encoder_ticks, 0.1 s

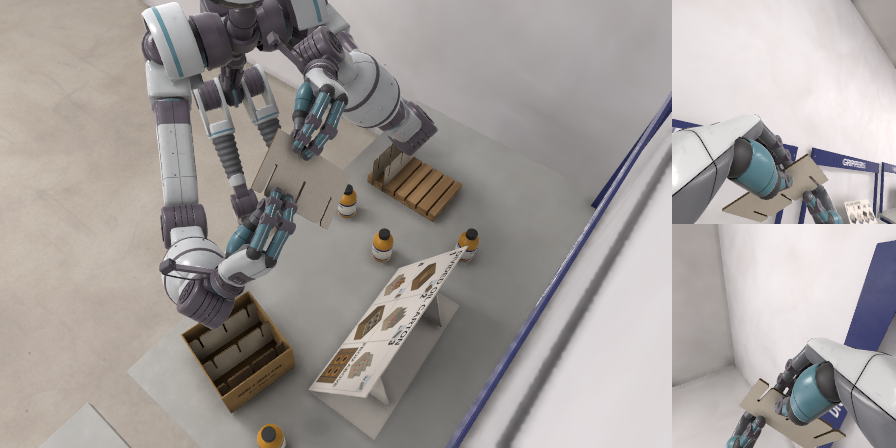R joints 86 17 -5 74 143 -60 12, 826 -184 557, -50 73 47, 81 20 55, 2, tips 22 46 153, 34 69 155, 9 69 154. L joints 104 14 -37 115 16 -76 83, 768 -110 600, 59 -71 -39, -75 -30 -59, 0, tips 22 -49 153, 33 -68 154, 9 -68 154. Torso joints 374. Base. Camera 1317 -330 1213, -51 27 -82, 46 89 1
3023,2236,1993,2888,3673,1363,2179,2,22,46,153,34,69,155,9,69,154,3230,2208,1625,3354,2232,1184,2997,0,22,-49,153,33,-68,154,9,-68,154,374,0,0,2048

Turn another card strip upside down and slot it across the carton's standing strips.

3023,2236,1993,2888,3673,1363,2179,9,22,41,153,34,75,155,9,74,154,3230,2208,1625,3354,2232,1184,2998,0,25,-69,145,32,-59,151,8,-58,150,374,0,0,2048
